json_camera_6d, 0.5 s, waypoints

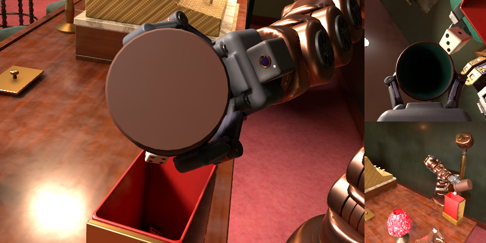R -12 -16 320, -58 23 -78, 39 92 -2, 82. Camera 470, 11 -88 -47
{"arm": {"position": [-0.012, -0.016, 0.320], "rotation": [-0.710, 0.319, 0.627, 0.394, 0.919, -0.021], "gripper": 0.082}}

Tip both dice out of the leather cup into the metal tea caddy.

{"arm": {"position": [-0.012, -0.018, 0.319], "rotation": [-0.712, 0.335, 0.618, 0.397, 0.917, -0.040], "gripper": 0.065}}
